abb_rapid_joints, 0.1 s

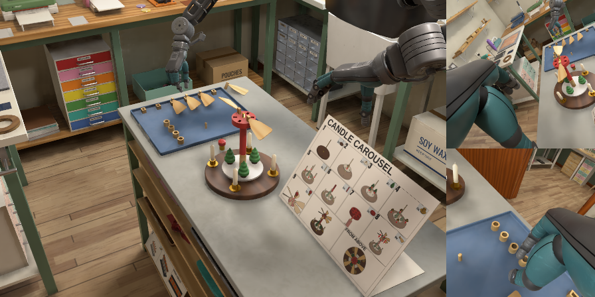R joints 50 78 -93 80 149 -32 -73, 429 -470 140, -12 21 -97, 85 52 1, 9, tips 15 30 124, 16 64 126, 7 43 74, -10 40 66. L joints 43 103 -48 120 137 -53 -63, 400 344 461, 7 -16 -98, -40 90 -18, 96, tips 15 12 123, 21 -106 124, 4 -106 125, -13 -107 122. Torso joints 687. Base. Camera 1013 968 956, -38 -72 -58, -88 47 -1
T_ROB_R: MoveAbsJ [49.7,77.9,-92.9,79.8,149.4,-32.1,-73.1], vmax, fine, tool0;
T_ROB_R: g_MoveTo 8.5;
T_ROB_R: Set_thumb [15.5,30.2,124.2];
T_ROB_R: Set_index [15.5,64.1,125.5];
T_ROB_R: Set_middle [6.5,43.3,74.1];
T_ROB_R: Set_ring [-9.7,40.4,65.6];
T_ROB_L: MoveAbsJ [43.0,102.8,-47.8,120.2,137.1,-52.6,-62.5], vmax, fine, tool0;
T_ROB_L: g_MoveTo 96.0;
T_ROB_L: Set_thumb [15.1,12.0,123.1];
T_ROB_L: Set_index [21.1,-105.7,124.2];
T_ROB_L: Set_middle [4.0,-106.2,125.3];
T_ROB_L: Set_ring [-12.5,-106.9,121.5];
Set_torso [686.9];
Set_base [0.0,0.0,0.0];

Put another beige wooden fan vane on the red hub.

T_ROB_R: MoveAbsJ [40.0,77.9,-87.6,75.5,162.2,-20.7,-72.9], vmax, fine, tool0;
T_ROB_R: g_MoveTo 8.7;
T_ROB_R: Set_thumb [15.5,30.0,124.2];
T_ROB_R: Set_index [15.4,63.9,125.5];
T_ROB_R: Set_middle [6.6,43.5,73.7];
T_ROB_R: Set_ring [-9.7,40.4,65.7];
T_ROB_L: MoveAbsJ [43.0,102.8,-47.7,120.2,137.0,-52.7,-62.4], vmax, fine, tool0;
Set_base [-0.2,0.0,0.0];
